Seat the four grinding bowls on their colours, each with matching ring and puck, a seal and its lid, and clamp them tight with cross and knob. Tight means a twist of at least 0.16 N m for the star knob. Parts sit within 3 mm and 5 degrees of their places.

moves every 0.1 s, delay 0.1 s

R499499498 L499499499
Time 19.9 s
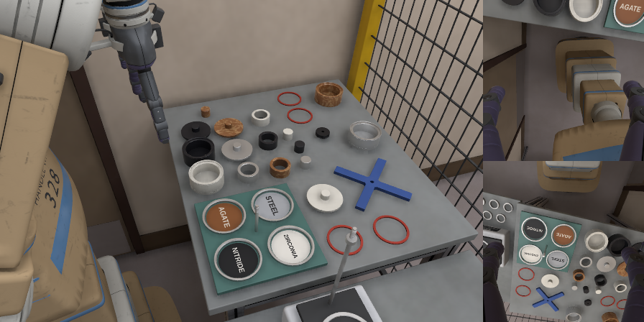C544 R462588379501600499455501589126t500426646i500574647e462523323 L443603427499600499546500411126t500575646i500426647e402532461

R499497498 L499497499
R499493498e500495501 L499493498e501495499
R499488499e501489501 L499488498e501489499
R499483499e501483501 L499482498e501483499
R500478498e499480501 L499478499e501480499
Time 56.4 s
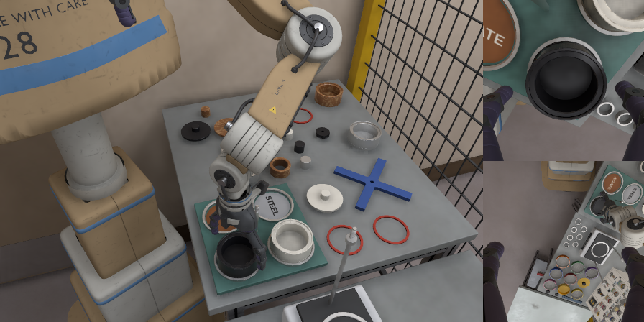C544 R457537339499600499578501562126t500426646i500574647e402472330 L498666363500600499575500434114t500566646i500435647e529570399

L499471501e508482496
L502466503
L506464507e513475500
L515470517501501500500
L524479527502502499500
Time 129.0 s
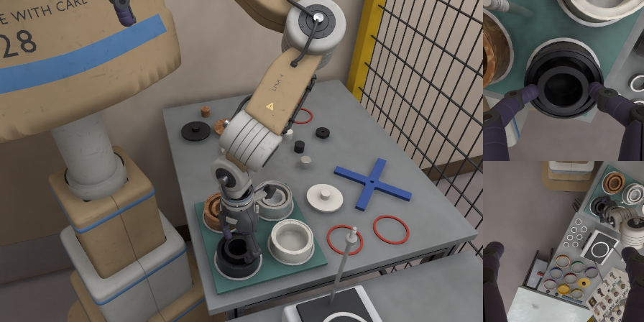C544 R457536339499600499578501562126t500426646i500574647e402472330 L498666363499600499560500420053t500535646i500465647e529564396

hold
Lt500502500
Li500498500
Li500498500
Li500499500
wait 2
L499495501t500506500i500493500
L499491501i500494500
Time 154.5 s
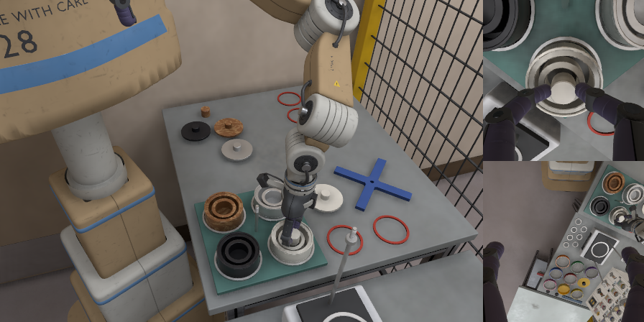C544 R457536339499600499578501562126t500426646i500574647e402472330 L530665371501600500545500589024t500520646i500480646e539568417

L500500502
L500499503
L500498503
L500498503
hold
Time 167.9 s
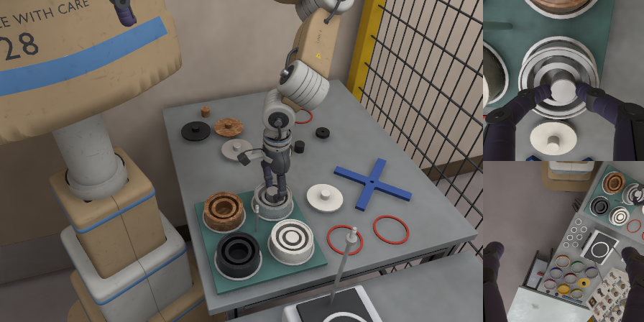C544 R457536339499600499578501562126t500426646i500574647e402473331 L521666404500600501465500594024t500521646i500480646e543568444

L499498499
L499498498
L500498497
L500498496
hold
hold
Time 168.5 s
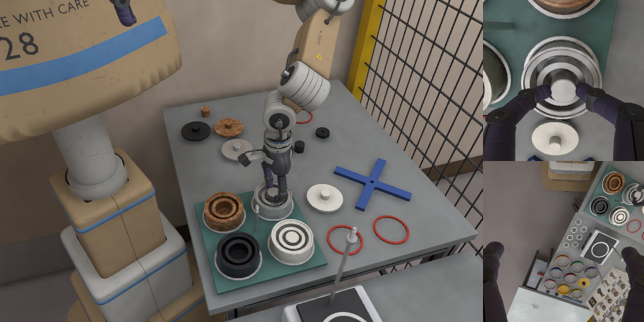C544 R457536339499600499578501562126t500426646i500574647e402473331 L522666403500600501465500594024t500521646i500480646e543568443

hold
Lt500494498i500509497
Lt500501500i500501500
Lt500502500i500498500
Lt500504500i500496500
Lt500505500i500494500
Lt500504500
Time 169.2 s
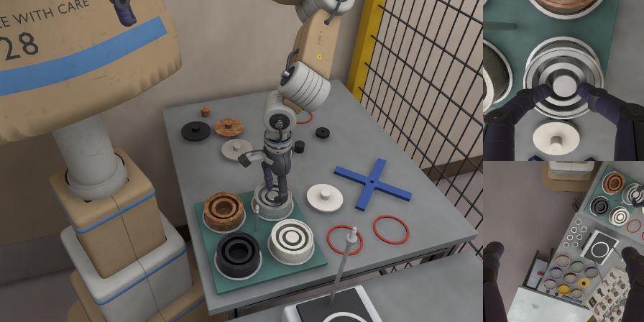C544 R457536339499600499578501562126t500426646i500574647e402473331 L522666403500600501465500594030t500524646i500478647e543568443

hold
hold
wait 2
L499495500t500504500i500496500
L499491501
L499486503500501500500t500504500
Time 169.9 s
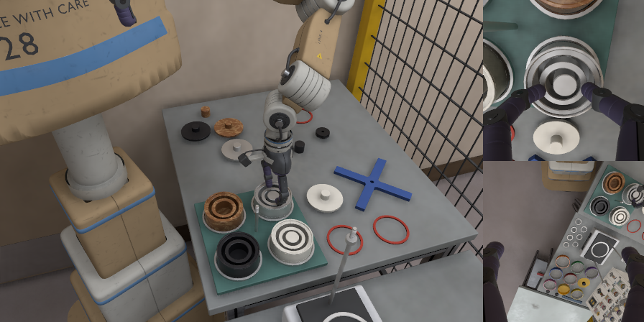C544 R457536339499600499578501562126t500426646i500574647e402473331 L522665403500600500465500594041t500529646i500472647e543568443

L500484505500503500500
L503486509500506500500
L505491514500509500500
L506496518500512500500
L506499522500514500500
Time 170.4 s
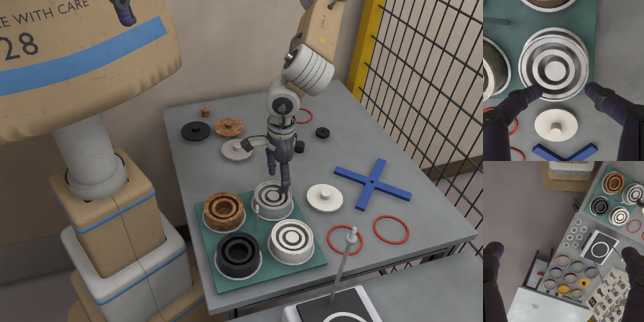C544 R457536339499600499578501562126t500426646i500574647e402473331 L524660407500600500475500597046t500532646i500469647e545563448

L508499525500516500500
L510498526500517500500
L510498527500518500500
L510498527500519500500
L511497526500519500500
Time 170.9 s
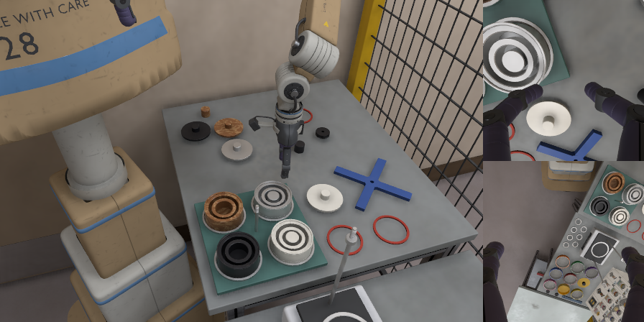C544 R457536339499600499578501562126t500426646i500574647e402473331 L529660420500600500505500600046t500532646i500469647e544557460

L511497527500518500500
L511497527500518500500
L510497528499519500500
L510498527499519499500
L510498527500519499500
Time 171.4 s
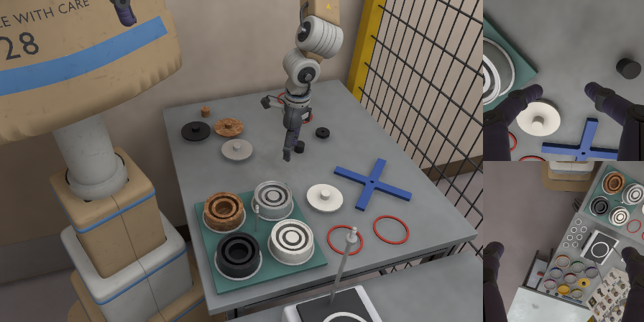C544 R457536339499600499578501562126t500426646i500574647e402473330 L535659434500600500538500593046t500532646i500469647e542550471

L510498527500518500500
L510498526500517500500
L509498525500516500500
L507499523500515500500
L506500521500514500500
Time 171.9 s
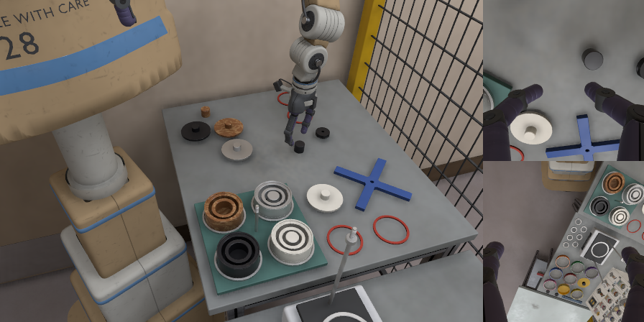C544 R457536339499600499578501562126t500426646i500574647e402473330 L541659446500600500565500576046t500532646i500469647e539543478

L506501519500512499500
L506505517500511499500
L506509515500510500500
L503513511500507500500
L501515507500504500500
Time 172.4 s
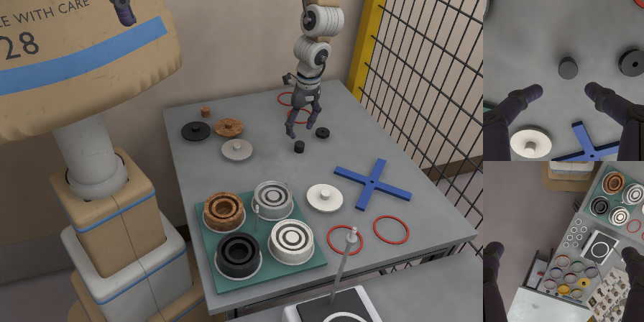C544 R457536339499600499578501562126t500426646i500574647e402473330 L544663455500600500579500562046t500532646i500469647e538541480

L499514502
L499512501
L499508500
L499504500
hold
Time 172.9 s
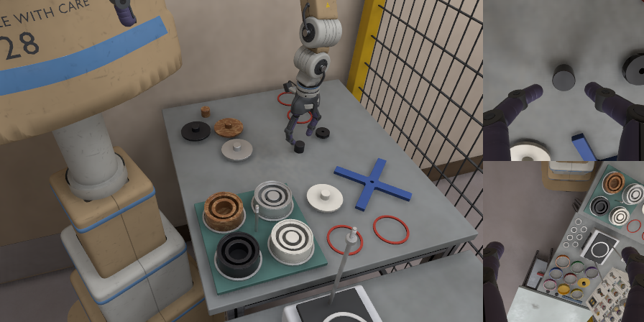C544 R457536339499600499578501562126t500426646i500574647e402473330 L545670456500600499580501560046t500532646i500469647e538546478

L498500500
hold
hold
L499502500
L499506500
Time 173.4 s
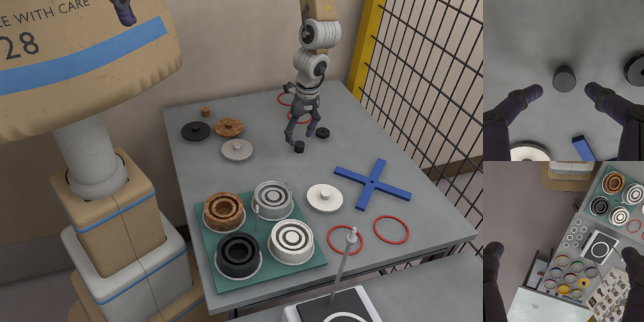C544 R457536339499600499578501562126t500426646i500574647e402473330 L545670456500600500580500560046t500532646i500469647e539547477

L499509501
L499509501e502508492
L499508501
L499505499
hold
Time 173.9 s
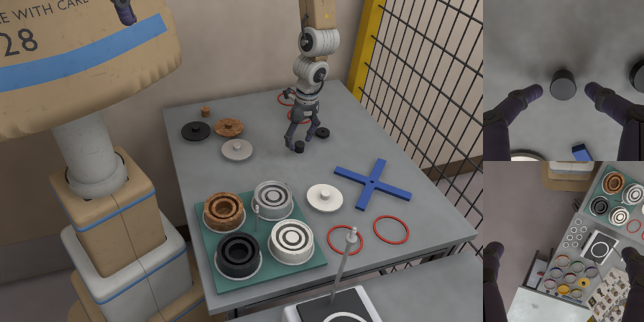C544 R458536339499600499578501562126t500426646i500574647e402472329 L545675456500600499580500560046t500532646i500469647e539551474

L499499500
hold
hold
Lt500495500i500506500
hold
hold
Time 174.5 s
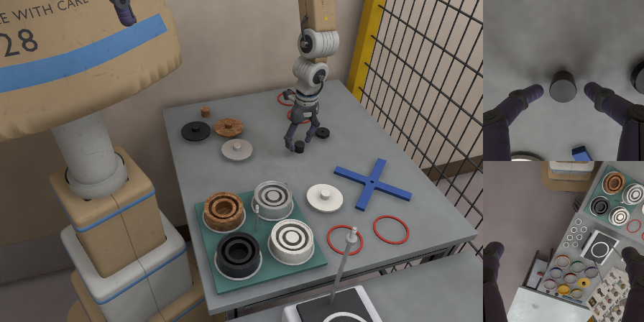C544 R457536339499600499578501562126t500426646i500574647e402472329 L545676456500600500580500560041t500529646i500471647e539551474

Lt500495500i500506500
Li500506500
Lt500496500i500506500
Lt500496500i500506499
Lt500498500i500501499
Lt500497499i500507498
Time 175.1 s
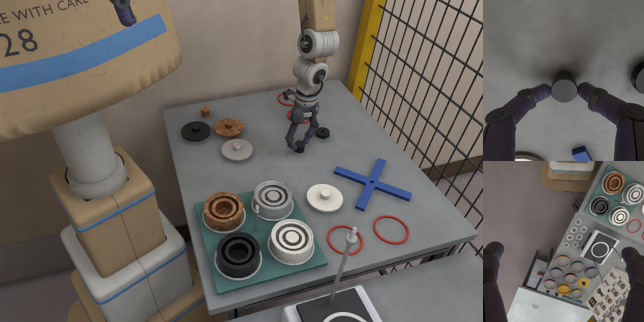C544 R457536339499600499578501562126t500426646i500574647e402472329 L545676456500600499580500560027t500523646i500479647e539551474

Lt500493497i500513495
Lt500489496i500518493
Li500516494
hold
hold
L498495500
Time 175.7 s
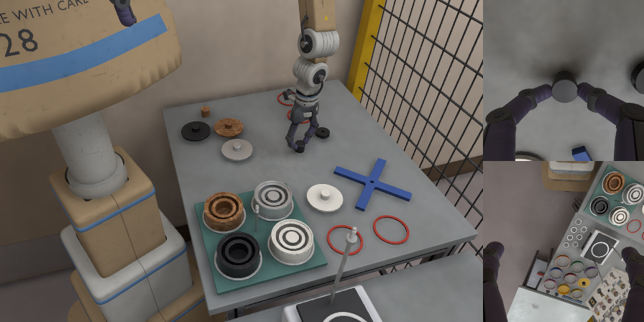C544 R457536339499600499578501562126t500426646i500574647e402472329 L545676456500600499580500560025t500522645i500481646e539551474

L498492500
L498488500
L499486500
L499482500
L499478500
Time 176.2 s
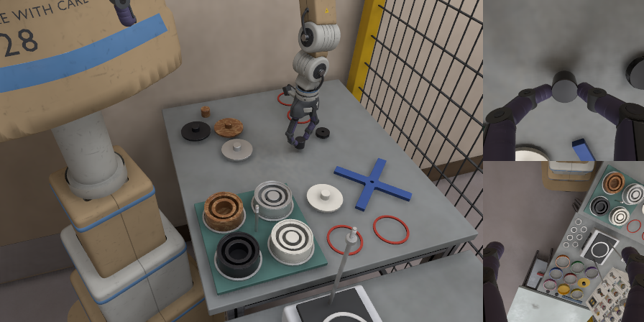C544 R457536339499600499578501562126t500426646i500574647e402472329 L545671456500600499580500560025t500522645i500481646e539548476

L499474500
L498472500
L495470496500502500500
L491472491500504500500
L483479482500508500500
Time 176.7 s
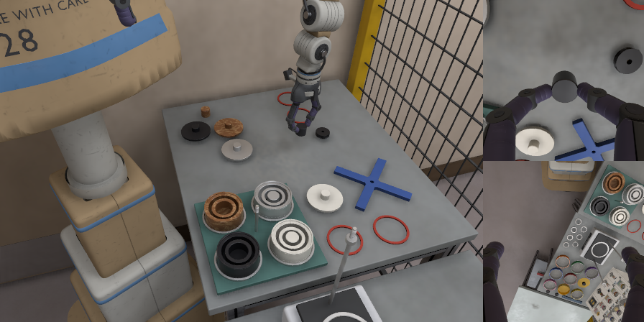C544 R457536339499600499578501562126t500426646i500574647e402472329 L544658455500600500581500558025t500522645i500481646e537539481

L475488474500511500500
L469494468500513500500
L468497466500514500500
L467498465500515500500
L468498464500515500500
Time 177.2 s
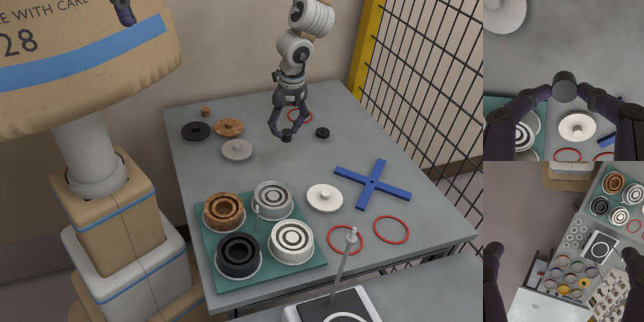C544 R457537339499600499578501562126t500426646i500574647e402472329 L530654441501600499592500540025t500522645i500481646e538541479

L467498464500514501500
L466498465500514501500e512529463
L466498465500515500500
L469498466500514499500
L467498465500514500500
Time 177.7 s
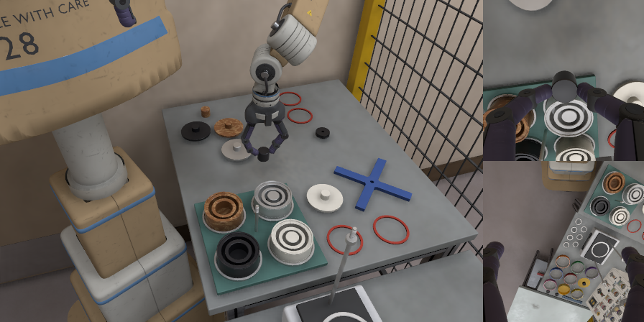C544 R457537339499600499578501562126t500426646i500574647e402473330 L513653422500600499599500515024t500522645i500481646e544555463

L467498465501514500500
L466497466501514500500e497518431
L466497466500515500500e494506424
L471499465500514500500e490496425
L476500462501514500500e486489429
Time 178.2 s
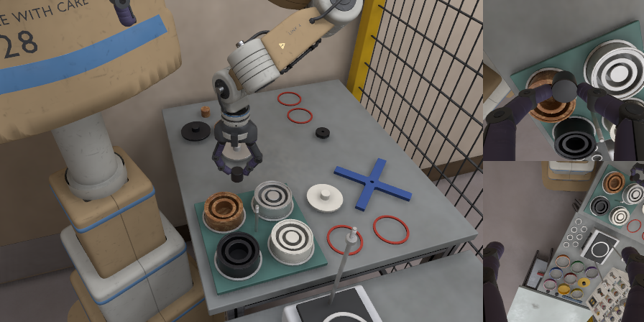C544 R457537339499600499578501562126t500426646i500574647e402472330 L497653404500600499599500489024t500522645i500481646e543566430

L483499461501514500500e485483440
L489498460500513500500
L496499463500511500500e490489473
L502499465500509500500
L507499467500508500500
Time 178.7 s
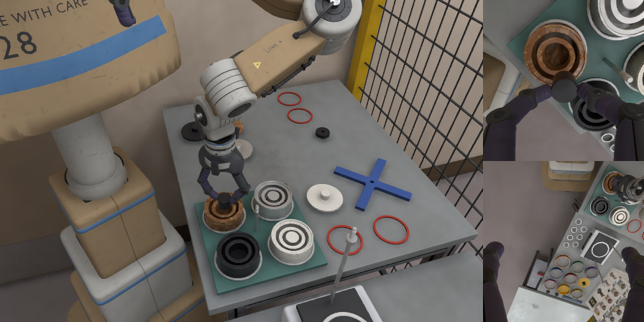C544 R457536339499600499578501562126t500426646i500574647e402472330 L491653384500600500594500467024t500522645i500481646e536560402

L509499470499507500500
L510498472499506500500
L509499474499505500500
L508502476500505500500
L506506479500504500500
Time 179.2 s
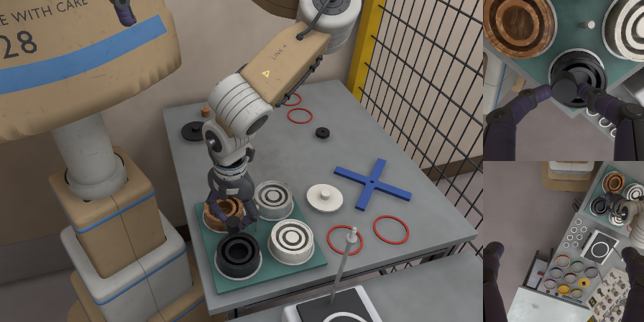C544 R457536339499600499578501562126t500426646i500574647e402472330 L496654369499600500590500457024t500522645i500481646e534557397

L504510485499503500500t500489496i500514495
L502513490
L501513496
L500512500
L499510501
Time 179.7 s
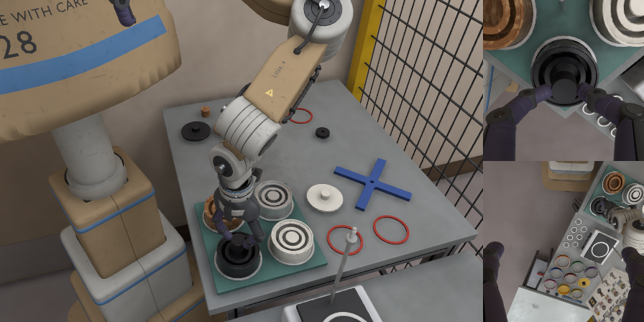C544 R457536339499600499578501562126t500426646i500574647e402472330 L498660363499600499588500453024t500522645i500481646e531560395

L499508501
L499505500
L499503500
L499501501
hold
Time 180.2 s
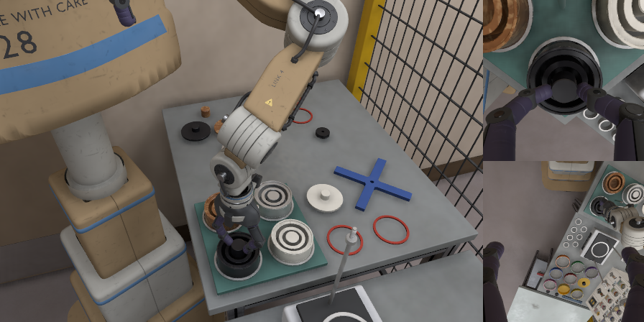C544 R457536339499600499578501562126t500426646i500574647e402472330 L498664363499600499588500453024t500522645i500481646e530562395

hold
hold
L499500500
L499501500
L499502501
L500501501
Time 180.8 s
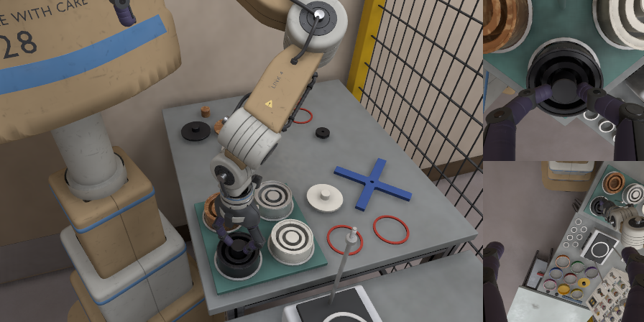C544 R457536339499600499578501562126t500426646i500574647e402472330 L498665363499600499588500453024t500522645i500481646e530563395

L500501500
hold
hold
hold
Lt500495498i500507498
Lt500501500i500501500
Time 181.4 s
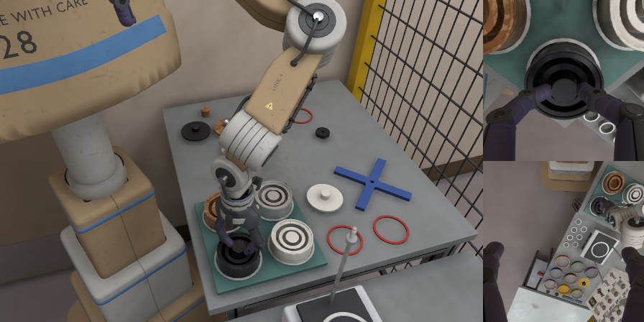C544 R457536339499600499578501562126t500426646i500574647e402472330 L498666363499600499588500453024t500522645i500481646e529563395

Lt500502500i500498500
Lt500504500i500496500
Li500496500
Li500495500
Li500496500
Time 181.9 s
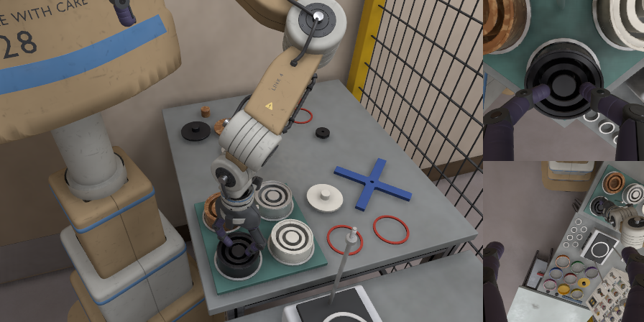C544 R457536339499600499578501562126t500426646i500574647e402472330 L498666363499600499588500453032t500526645i500477646e529563395

hold
Lt500501500i500498500
Lt500501501
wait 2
L498496501t500504500i500496500
L498492501
L498486501500501500500
L497483504
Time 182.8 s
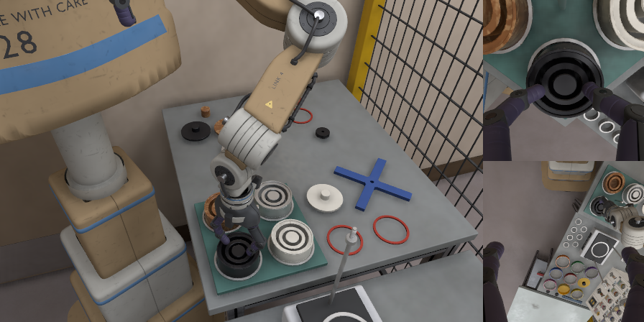C544 R457536339499600499578501562126t500426646i500574647e402472330 L498665363499600499588500453043t500530646i500471646e530563395

L494484513501502500500
L491488522501504499500
L488493531500505500500
L485496538500506500500
L485497543501507500500
